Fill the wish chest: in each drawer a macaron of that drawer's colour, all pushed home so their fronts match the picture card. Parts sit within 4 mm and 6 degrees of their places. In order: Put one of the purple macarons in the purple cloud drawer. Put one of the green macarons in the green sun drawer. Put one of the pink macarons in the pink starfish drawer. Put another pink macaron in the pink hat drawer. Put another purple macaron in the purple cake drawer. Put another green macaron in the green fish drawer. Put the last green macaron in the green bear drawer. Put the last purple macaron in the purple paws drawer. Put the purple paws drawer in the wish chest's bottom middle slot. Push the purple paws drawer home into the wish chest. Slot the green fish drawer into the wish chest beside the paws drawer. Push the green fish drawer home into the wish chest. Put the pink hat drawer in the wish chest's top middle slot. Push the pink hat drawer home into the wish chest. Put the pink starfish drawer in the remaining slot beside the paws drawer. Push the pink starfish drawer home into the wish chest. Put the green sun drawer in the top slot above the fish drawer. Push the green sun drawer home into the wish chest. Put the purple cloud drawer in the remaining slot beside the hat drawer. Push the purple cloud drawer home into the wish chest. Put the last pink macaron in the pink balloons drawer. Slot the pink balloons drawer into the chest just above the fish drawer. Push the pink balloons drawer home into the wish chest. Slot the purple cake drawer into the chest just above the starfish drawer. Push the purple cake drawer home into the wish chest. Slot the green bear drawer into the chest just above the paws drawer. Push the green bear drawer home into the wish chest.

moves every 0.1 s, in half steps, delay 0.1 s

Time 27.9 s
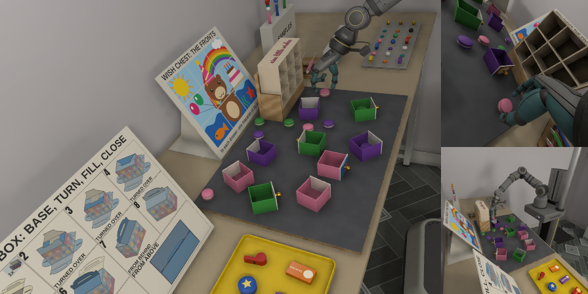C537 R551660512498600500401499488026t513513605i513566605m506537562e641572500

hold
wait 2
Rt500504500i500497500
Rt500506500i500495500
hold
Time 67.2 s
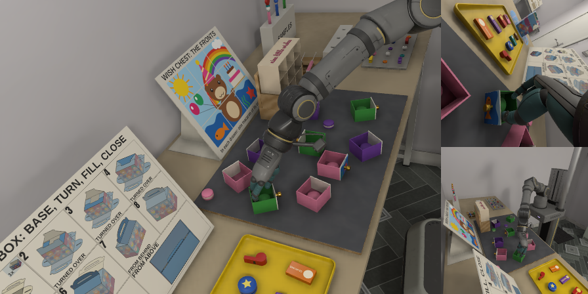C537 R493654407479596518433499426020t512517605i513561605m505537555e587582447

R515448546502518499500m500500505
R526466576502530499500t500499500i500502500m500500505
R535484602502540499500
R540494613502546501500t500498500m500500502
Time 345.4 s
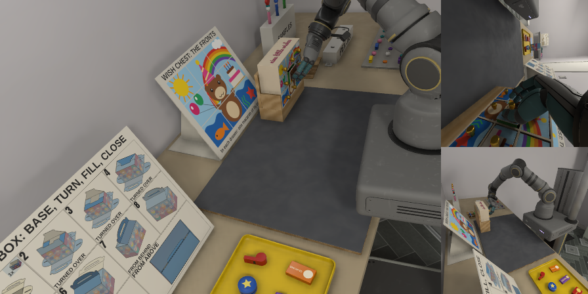C537 R530639504445582518468500405024t513521604i518558605m503558605e552556456

hold
R495500504
R495500504
hold
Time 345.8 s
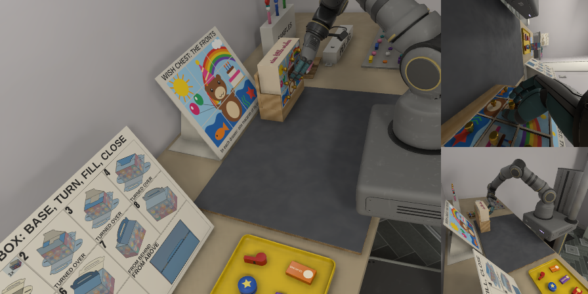C537 R529639505445582518468500405024t513521604i518558605m503558605e552557457

R494500502
R496500501
R496500501
R495500504
hold
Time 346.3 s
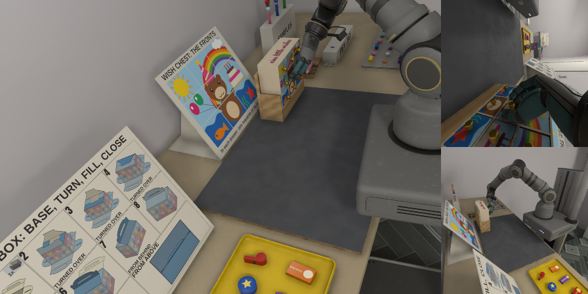C537 R529639505445582518468500405024t513521604i518558605m504558605e552557457

R498500501
Rm499500501
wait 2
R498500501
hold
R498500501
R507500496
R516498489i500501500m500501500
R531498483500502500500
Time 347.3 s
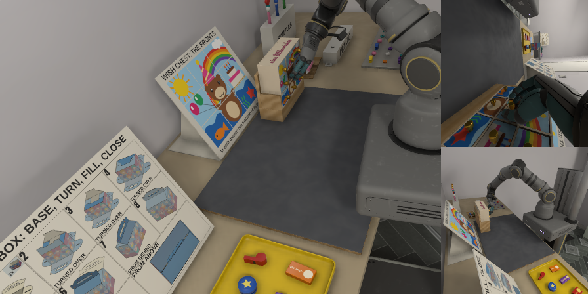C537 R529639505445582518468500405024t513521604i518558605m503558606e552557457

R540496478t500498500i500502500m500502500
R547492476501502502500i500502500m500502500
R547486476501500504500t500498500m500502500
R550468480502500508500t500493500i500507500m500507500
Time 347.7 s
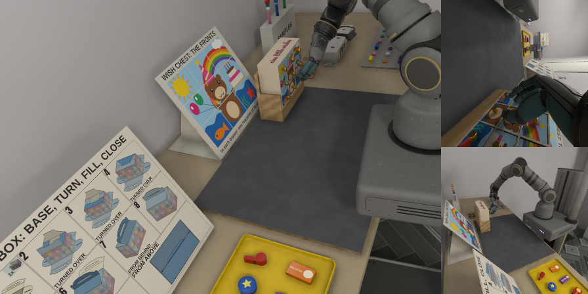C537 R536638501445581519467500406028t513519604i518560605m503560605e554553455

R554448485503500512500t500498500i500502500m500502500
R560428491507502517500t500493500i500506500m500506500
R566416492508504521500t500498500i500501500m500501500
R569410493508504523500t500493500i500506500m500506500
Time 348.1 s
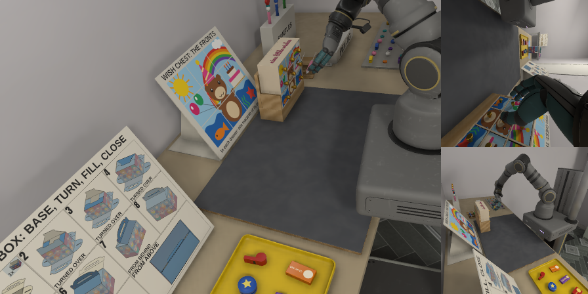C537 R545629499439576522466500406039t513514604i518565605m503565606e560548452

R571408494507504523500t500499500i500501500m500501499
R565414494506502521500t500494500i500506500m500506499
R557424496505502519500t500499500i500501500m500501500
R543442496506502515500t500494500i500506500m500506500
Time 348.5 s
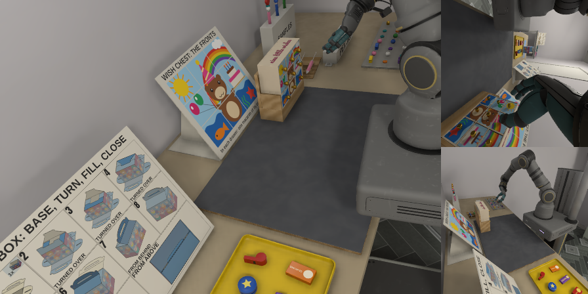C537 R555615499431568526464499407047t513509604i518569605m503569605e567543449

R531458498t500490500i500510500m500510500
R516474499502500506500t500484500i500515500m500515500
R508486500t500483499i500515499m500517500
Ri500511499
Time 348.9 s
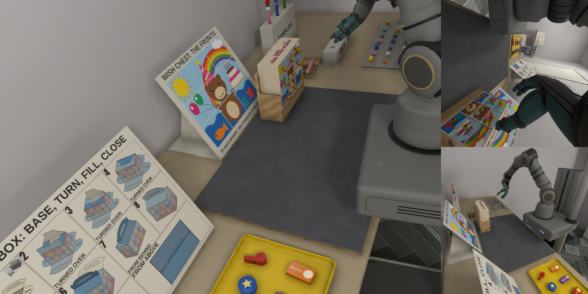C537 R559610498429564527464499407071t513498605i518582606m503581605e569541448

hold
hold
hold
hold
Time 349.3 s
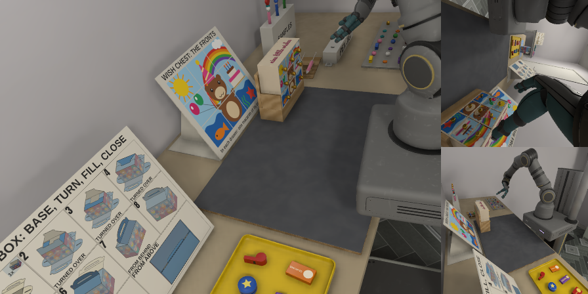C537 R559609498428564527464499407081t513490603i518588605m503590605e570541448

hold
hold
hold
hold
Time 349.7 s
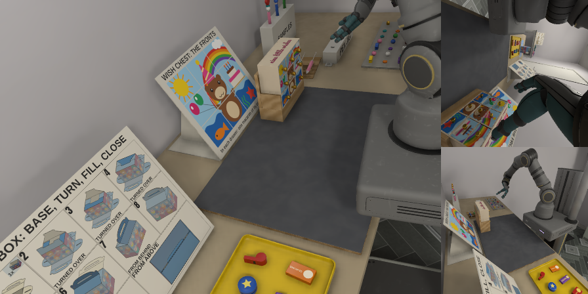C537 R559609498428564527464499407081t513489603i518588605m503590605e569541448

hold
hold
hold
hold
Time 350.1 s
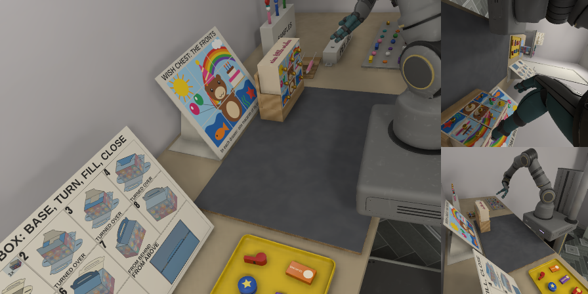C537 R559609498428564527464499407081t513489603i518588605m503590605e569541448

done
